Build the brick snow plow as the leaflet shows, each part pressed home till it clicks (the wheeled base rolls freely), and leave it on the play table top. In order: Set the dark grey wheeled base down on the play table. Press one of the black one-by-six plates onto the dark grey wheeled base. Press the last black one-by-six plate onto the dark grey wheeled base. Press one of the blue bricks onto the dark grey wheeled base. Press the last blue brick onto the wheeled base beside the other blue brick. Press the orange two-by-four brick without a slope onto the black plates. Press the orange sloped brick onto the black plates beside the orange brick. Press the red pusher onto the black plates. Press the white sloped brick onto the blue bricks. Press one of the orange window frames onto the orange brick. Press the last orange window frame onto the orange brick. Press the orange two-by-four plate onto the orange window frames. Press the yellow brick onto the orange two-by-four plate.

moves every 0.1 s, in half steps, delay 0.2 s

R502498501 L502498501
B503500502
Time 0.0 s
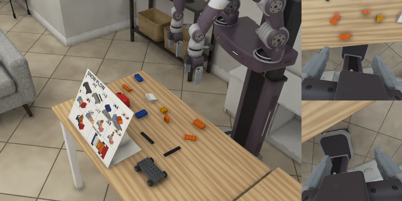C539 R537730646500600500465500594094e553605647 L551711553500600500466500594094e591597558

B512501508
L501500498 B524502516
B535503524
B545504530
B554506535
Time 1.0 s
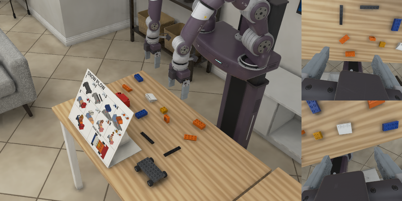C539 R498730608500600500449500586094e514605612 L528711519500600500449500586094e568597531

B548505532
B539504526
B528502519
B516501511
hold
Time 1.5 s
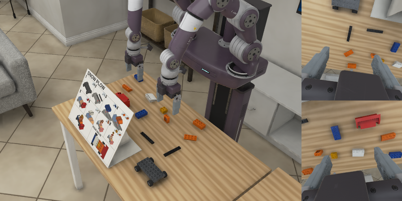C539 R479730582500600500440500580094e494604589 L518711497500600500440500580094e557597514

hold
hold
hold
hold
hold
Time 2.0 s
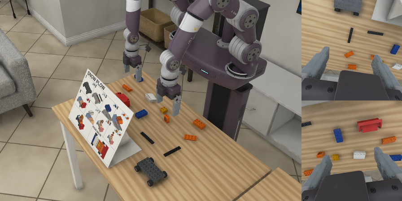C539 R479730582500600500440500580094e493604587 L519710497500600500440500580094e556597513

hold
hold
R497480497500514500500
R489462493500530500500
R480446488499550502500
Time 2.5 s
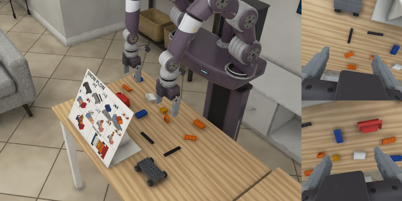C539 R478729581500600500442500582094e493604587 L518711497500600500440500580094e556597513

R477440486500564500500
R471438484500572500500
R470442482500576500500
R466448480498578501500
R464452478498580501500
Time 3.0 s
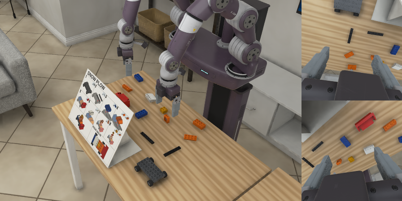C539 R471714577500600500495500600094e501595590 L518711497500600500440500580094e556597513

R461458477497580503500
R459464475497578503500
R457468474495578505500
R457472476495578505500
R455478473494578507500
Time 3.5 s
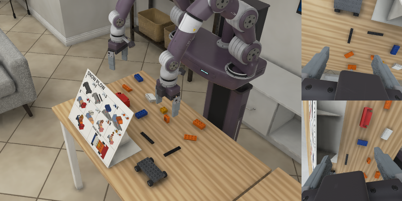C539 R460704571496600499562503578094e503593590 L518711497500600500440500580094e556597513

R454482471492578508500
R452484471490578508500
R450486470488578507500
R449492468488580507500
R447496467488578507500
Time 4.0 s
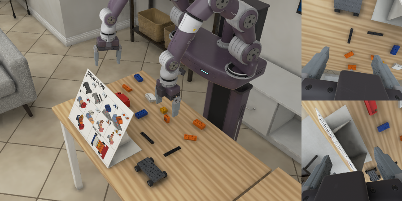C539 R447699563489599496598511517094e499595587 L518711497500600500440500580094e556597513

R441498465486578505500
R437498464484576504500
R439500465487568503500
R443500466489558501500
R454500471492538500500
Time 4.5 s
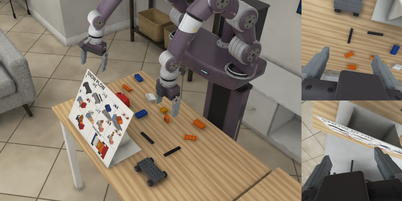C539 R431699554483598495586512450094e492602582 L518711497500600500440500580094e556597513

R466498479496520501500
R482498489498508501500
hold
hold
hold
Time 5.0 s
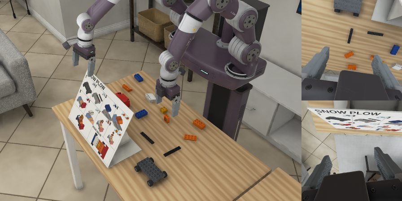C539 R423700550483598494575509434094e487607580 L518711497500600500440500580094e556597513

hold
hold
R504496499
hold
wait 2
L498518491500510500494
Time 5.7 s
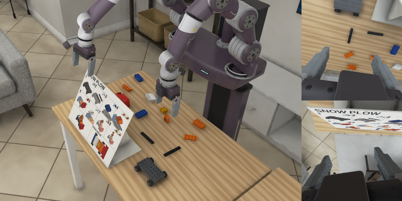C539 R424699549482598494575509434094e487607580 L518711497500600500440500580094e556597513

L491540481500522500500
L484564469500540500500
L479578461499556502500
L479588461499568502500
L479586463499572502500
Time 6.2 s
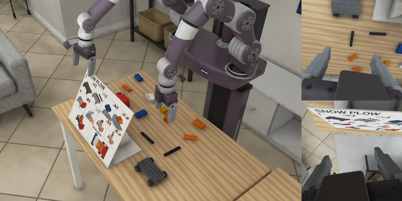C539 R424699550482598494575509434094e487607580 L515721492501600500458500591088e548607507

L478582465499574502500
L478578465498576501500
L479578463498576501500
L479578463499574502500
L479584461499574502500
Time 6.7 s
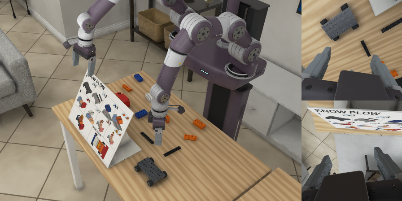C539 R424699550482598494575509434094e487607580 L509743482501600501522499598088e538626498

L479586463499572504500
L482584468499562504500
L484576473498548501500
L491560481498530501500
L494540490
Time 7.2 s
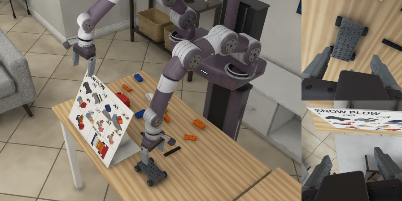C539 R423699549482598494575509434094e487607580 L504765473501600501574499567088e533650491

L499520496
hold
hold
hold
hold
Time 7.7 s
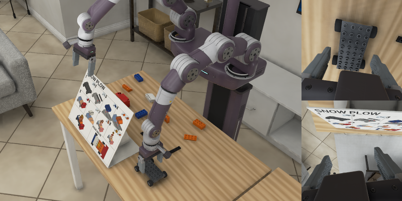C539 R424699550482598494575509434094e487607580 L503773471500600500580499560088e533655490

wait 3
L501510502
L503524503500502500500
L503532503
L502532501
L502524501499500502500
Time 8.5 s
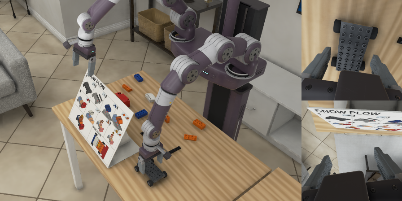C539 R424699550482598494575509434094e487607580 L503776471501600500580499560088e533660491

L501516502
hold
hold
hold
L502498501500500500463
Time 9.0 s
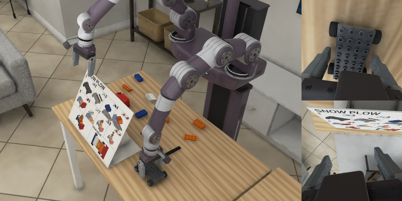C539 R424699549482598494575509434094e487607580 L503781472500600500580500560088e533664491

hold
hold
L502500501
hold
hold
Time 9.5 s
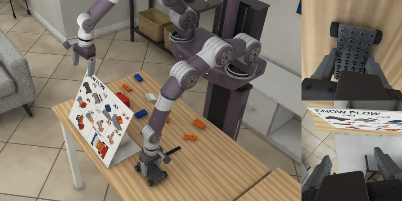C539 R424699550482598494575509434094e487607580 L503781472500600500580500560063e533664491

R524498496502496501460 L514484504
R550496493502488499460 L529472506
R580490486505482497460 L559468512
R604488482505476495474 L590474520
R620492478506470493500 L612482524
R629498475508464492500 L622488524
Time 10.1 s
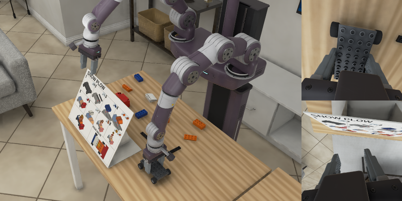C539 R435698547484599495581510442040e496600579 L511777473499600500580501560063e536654489

R630502471509460490500 L624492525501498498500
R627508466507458489500 L626494526
R623526467507456489500 L623498527
R616544469507456489500 L619504526
R601566469505454489500 L606514522
